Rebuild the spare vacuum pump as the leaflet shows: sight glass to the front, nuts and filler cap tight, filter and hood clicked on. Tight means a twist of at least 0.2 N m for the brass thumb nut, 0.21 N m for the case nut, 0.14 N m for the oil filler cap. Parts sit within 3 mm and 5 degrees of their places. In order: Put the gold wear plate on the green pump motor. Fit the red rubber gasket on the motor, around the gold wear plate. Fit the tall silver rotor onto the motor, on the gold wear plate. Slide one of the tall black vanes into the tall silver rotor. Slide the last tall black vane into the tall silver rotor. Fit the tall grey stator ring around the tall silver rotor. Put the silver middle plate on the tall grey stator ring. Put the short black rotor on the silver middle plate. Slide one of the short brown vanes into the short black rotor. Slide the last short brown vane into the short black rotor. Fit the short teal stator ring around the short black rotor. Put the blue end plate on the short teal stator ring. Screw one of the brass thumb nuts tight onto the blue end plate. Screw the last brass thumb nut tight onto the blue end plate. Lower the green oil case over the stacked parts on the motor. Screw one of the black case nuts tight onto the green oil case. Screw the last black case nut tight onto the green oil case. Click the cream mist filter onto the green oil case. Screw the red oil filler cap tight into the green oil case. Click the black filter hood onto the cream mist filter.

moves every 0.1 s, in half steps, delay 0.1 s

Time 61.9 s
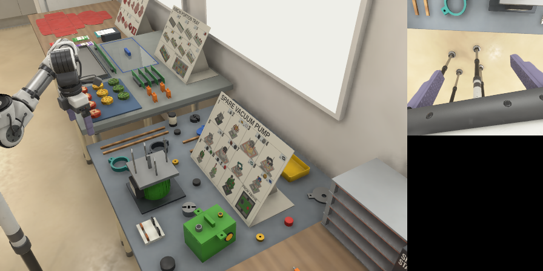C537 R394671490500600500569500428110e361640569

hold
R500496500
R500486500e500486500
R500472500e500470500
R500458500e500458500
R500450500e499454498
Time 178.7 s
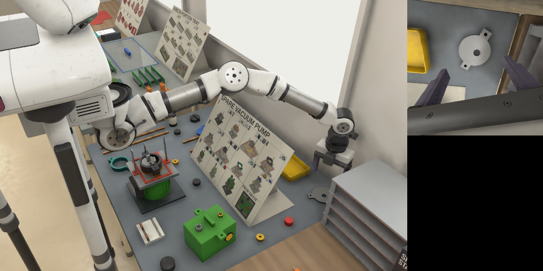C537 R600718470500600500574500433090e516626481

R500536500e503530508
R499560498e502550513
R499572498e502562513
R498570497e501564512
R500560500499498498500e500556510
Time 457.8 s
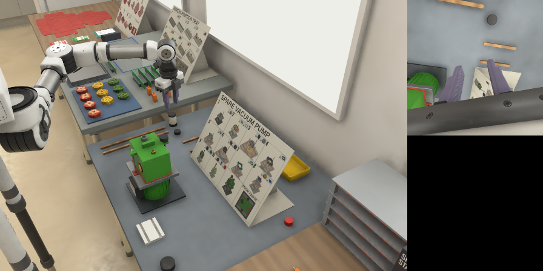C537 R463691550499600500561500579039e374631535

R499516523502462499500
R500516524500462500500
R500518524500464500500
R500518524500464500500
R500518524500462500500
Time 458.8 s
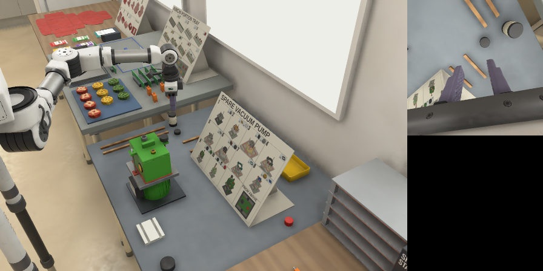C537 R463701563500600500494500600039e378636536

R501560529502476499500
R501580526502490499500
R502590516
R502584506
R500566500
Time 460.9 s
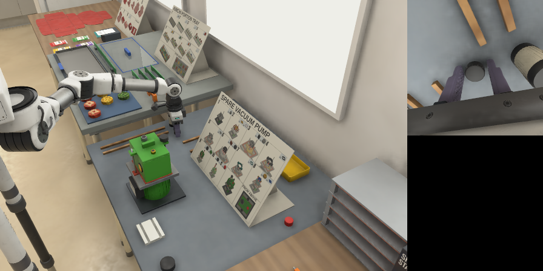C537 R463740570500600500476500597039e384656534

R500500500500500500461
hold
hold
hold
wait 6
R500484500500498500500
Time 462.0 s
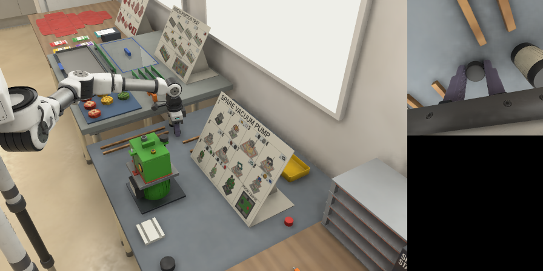C537 R463740570500600500476500597029e384656534

R500464500500496500500
R502436499500492500500
R502416499500488500500
R502406499500484500500
R502402499498480501500
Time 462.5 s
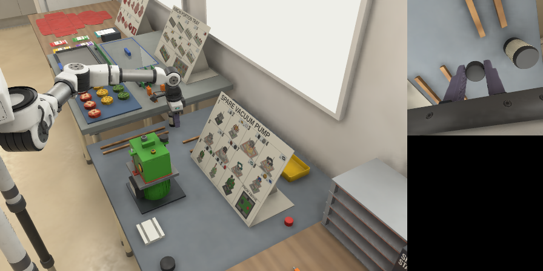C537 R464725570500600500469500595029e382649535

R500400500498480501500
R498398501500480500500
R496400498500480500500
R493402493500480500500
R491408477500484500500
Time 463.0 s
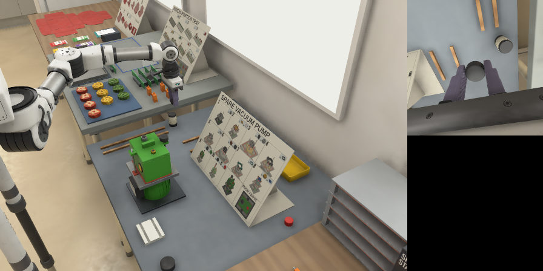C537 R463697569500600500452500587029e380635535

R486416456498486501500e475458496
R482430437498480501500
R478448425500472500500
R476466419498466501500
R475480420498464501500
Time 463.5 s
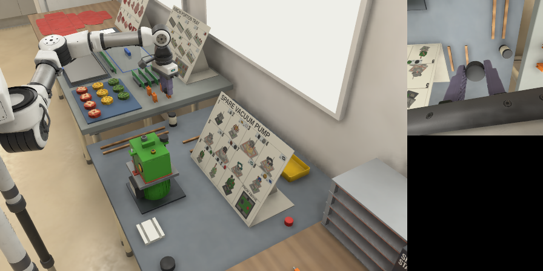C537 R459678554501600501435500576029e371623534

R477488423498462501500
R478496427498462501500
R480498431498462501500
R482498434500462500500
R484498436499460498500
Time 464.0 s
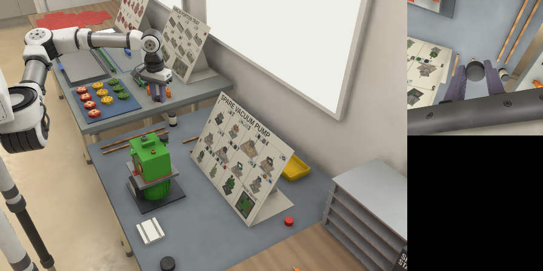C537 R453676534500600500412500548029e363616531

R485498437499462498500e485488493
R483498438498462501500e488508501
R483498438498462501500e490512503
R482498440498462501500
R482496440500462500500e493486493
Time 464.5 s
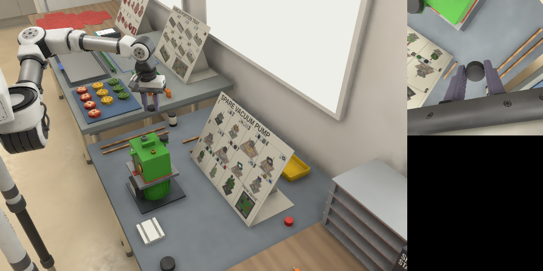C537 R448675517500600500401500514029e359614530

R483496438500462500500e496506501
R485496437498462501500e501510504
R484498436498460501500
R481498435500460500500e501482494
R477496430500462500500e504502502
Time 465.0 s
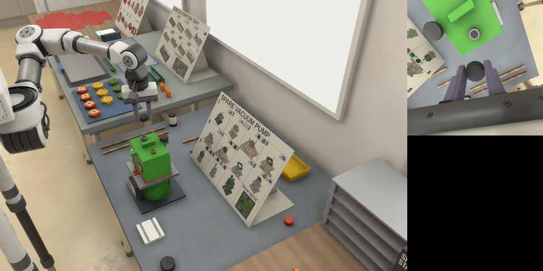C537 R443675500500600500403500477029e358613529

R477494426498462501500e510506503
R476496424498464501500
R476496424500468500500
R481506435500478500500
R485518452498486501500
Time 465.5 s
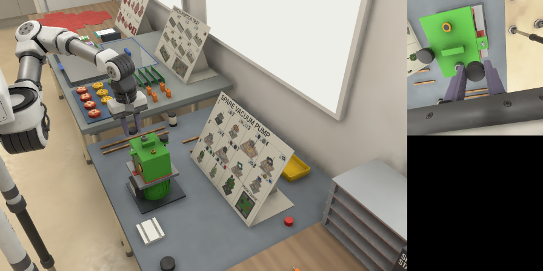C537 R437673480500600501415501447029e360609528

R495528472497492500500
R499530488
R499526496
R499522498e507512507
R500512500
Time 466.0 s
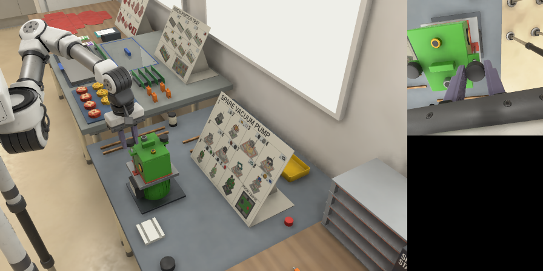C537 R436680475500600500418500443029e364608528

hold
hold
R501502502500514500500
R501506502500524500500
R501506502500518500500
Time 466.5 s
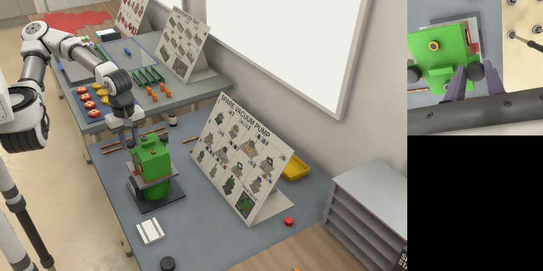C537 R436682475500600500414500449029e364610529

R500506500
hold
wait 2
R502500499
hold
R502502499
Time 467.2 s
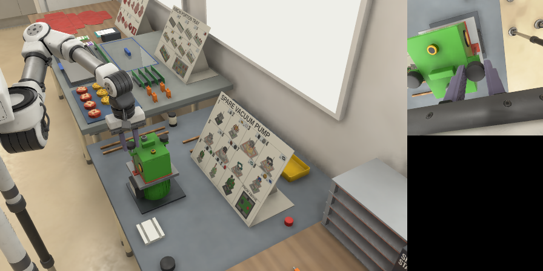C537 R436683475500600500411500454029e365611530

R500504500
hold
hold
hold
R499500498
hold
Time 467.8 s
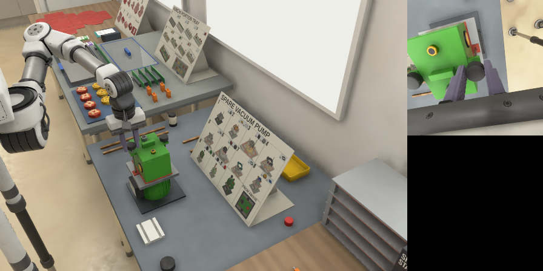C537 R436683475500600500411500454029e365611530

R499502498
R500504500
R500504500
R502504499
R500504500
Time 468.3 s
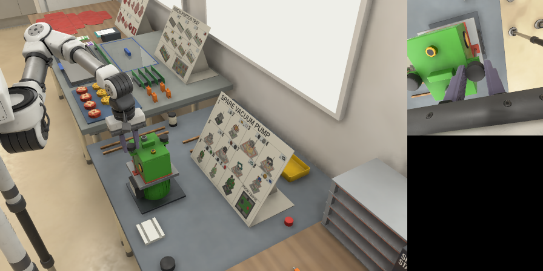C537 R436684474500600500411500454029e365611530

R500506500
R500506500
R500504500
hold
hold
R499502498500542500500
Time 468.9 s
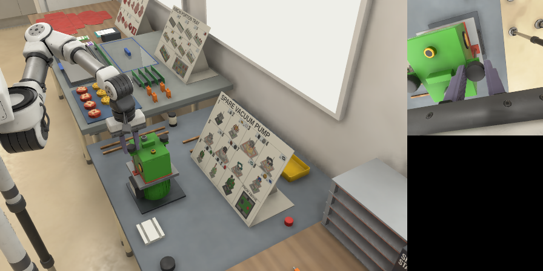C537 R436685475500600500411500454029e366611530

R499502498500584500500
R499502498500600500500e506544515
R499502498500600500500
R499502498500600500500
R500504497500602500500
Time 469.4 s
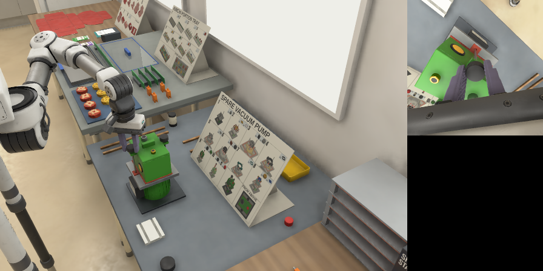C537 R435685474500600500404500528029e367619533

R502502499500602500500
R500502500500600500500e506542508
R500502500500600500500
R502502499500602500500
R502502499500602500500
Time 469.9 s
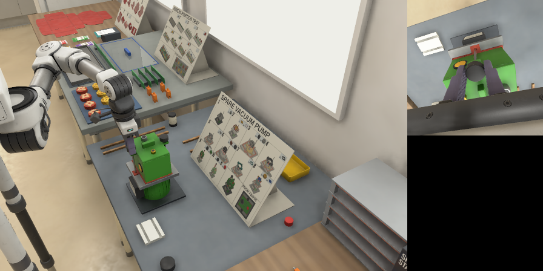C537 R435685475500600500466500594029e367629535

R502502499500602500500
R502502499500602500500
R502502499500600500500
R502502499500600500500e510536503
R502502496500602500500
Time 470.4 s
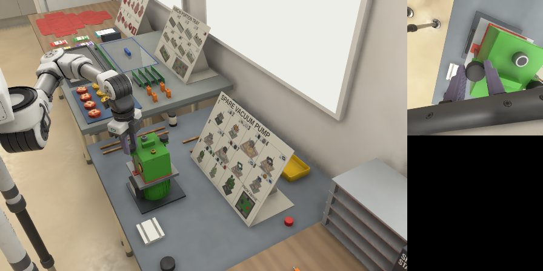C537 R435685475500600500555500583029e369636536

R502502496500602500500e503498500
R502502496500602500500e500486500
R502502496500600500500
R502502496498600501500e504514502
R502502496498602501500e500490500
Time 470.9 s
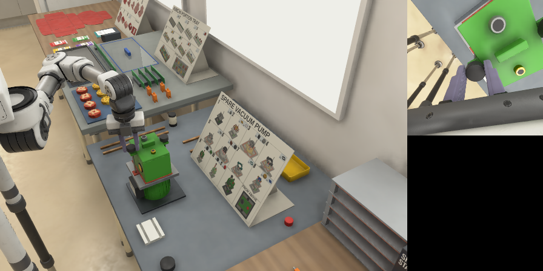C537 R435685475500600500600500505029e370639536

R500502497500602500500
R502504496500602500500
R502504496498602501500e507512503
R501504494498602501500e500484500
R501504494500600500500
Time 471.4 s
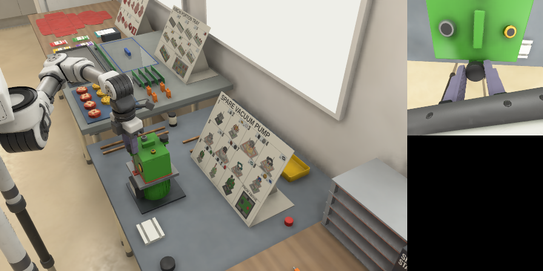C537 R436685475500600500563500422029e370640536

R499504496500600500500
R499504496500602500500
R499504496500602500500
R499504496500594500500
R498504497500560500500
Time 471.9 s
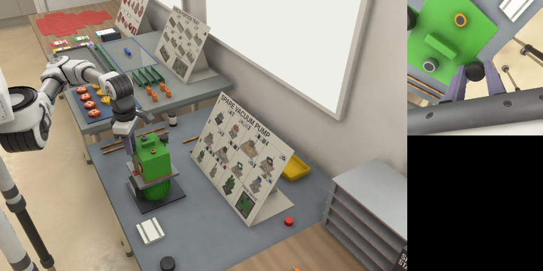C537 R436686475500600500475500403029e371643536

hold
hold
hold
R498504497500502500515
R498504497500502500510
hold
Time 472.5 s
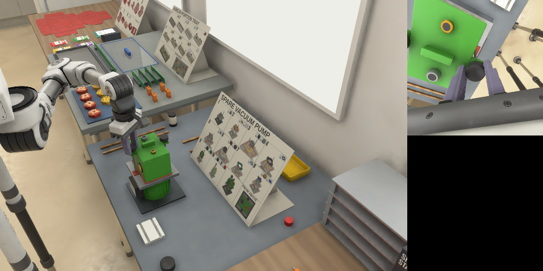C537 R436686475500600500458500409029e372645536

hold
R499502498
hold
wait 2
R500500500500454500500
R500500500500410500500
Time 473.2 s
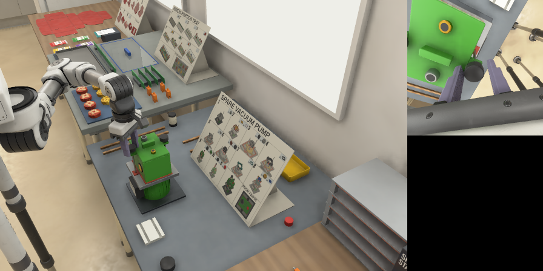C537 R436686474500600500458500409039e372645536

R500500500500394500500
R500500500500394500500
R502500499498394501500
R500500500498392501500
R500500500500392500500
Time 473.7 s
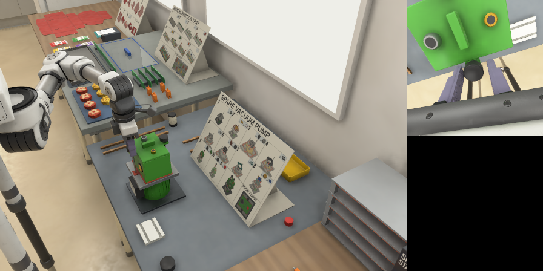C537 R436686474500600500547500412039e370637536

R500500500500394500500
R500500500500394500500
R500500500500392500500
R500500500500392500500
R500500500500394500500
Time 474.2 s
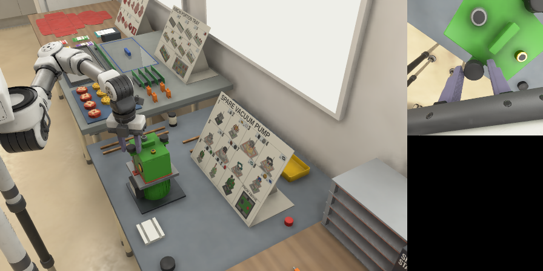C537 R436686474500600500600500493039e369628535

R500500500500394500500
R500500500500394500500
R500500500500392500500
R501500502500392500500
R501500502500394500500
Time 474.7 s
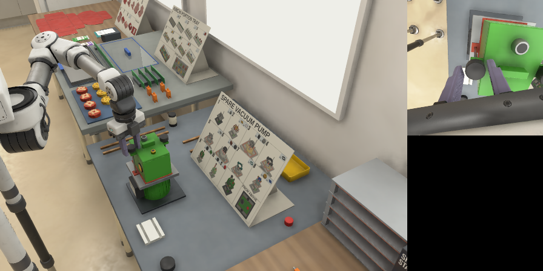C537 R436686474499600500559500580039e367618532

R500500500500394500500e495486493
R499500498500394500500e497502500
R500500500500392500500e498500501
R500500500502392499500e501506504
R500500500502394499500
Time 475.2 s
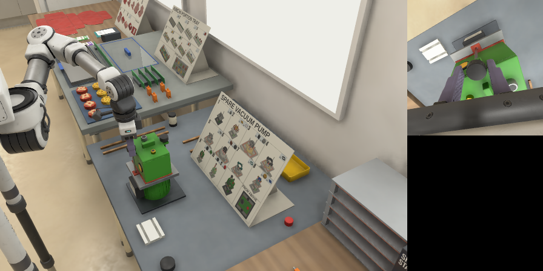C537 R436686474500600500464500593039e366614531

R500500500500394500500e500500500
R500500500500392500500e501506502
R502500499500392500500e502500499
R500500500500394500500e501506502
R500500500500394500500
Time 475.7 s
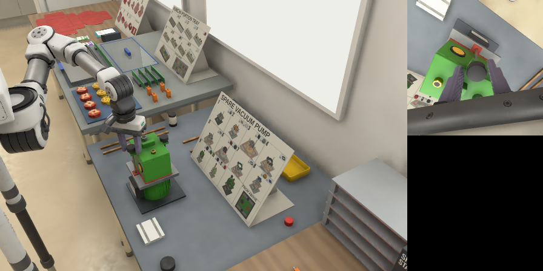C537 R436686474500600500402500520039e366614531

R500500500500400500500e497476492
R500500500500438500500
R500500500500478500500
hold
hold
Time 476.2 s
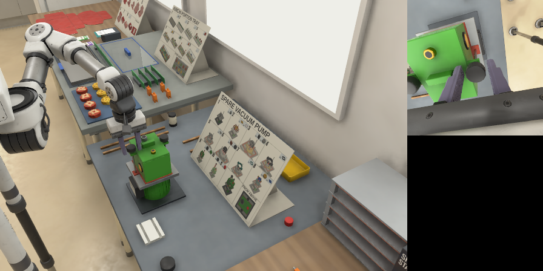C537 R436686474500600500411500454039e366611530

R500500500500500500461
hold
hold
hold
hold
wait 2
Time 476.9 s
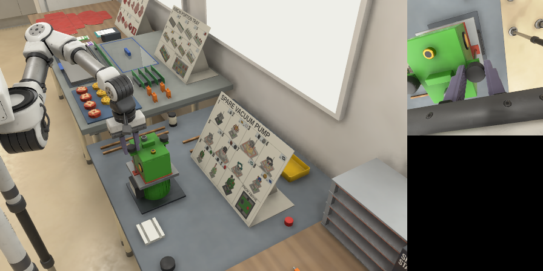C537 R436686474500600500411500454029e366611530

hold
R500500500500542500500
R500500500500584500500
R503500500500600500500
R503500500500600500500
R503500500500600500500e505542514
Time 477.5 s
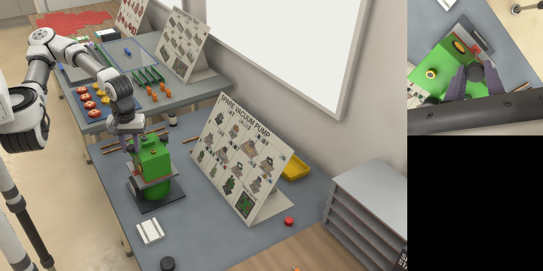C537 R435686474500600500401500510029e367616532

R503500500500600500500
R506500501500600500500
R506500501500600500500
R507500500499602498500
R507500500499602498500
